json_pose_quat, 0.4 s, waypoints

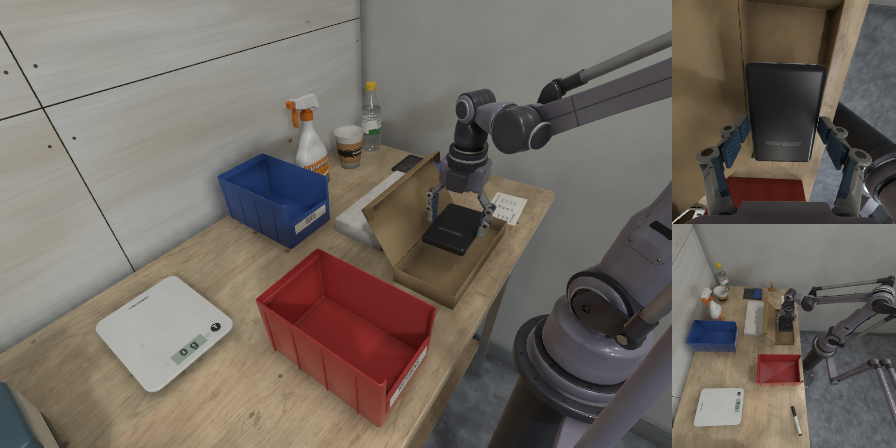R 261 -145 96, 0 -1 -100, -100 -6 0, 88. Camera 61 436 552, 53 -59 -61, -77 -63 -6
{"arm": {"position": [0.261, -0.145, 0.096], "rotation": [0.004, 0.727, -0.687, 0.001], "gripper": 0.088}}

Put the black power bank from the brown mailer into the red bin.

{"arm": {"position": [0.253, -0.046, 0.143], "rotation": [0.006, 0.870, -0.493, 0.002], "gripper": 0.078}}
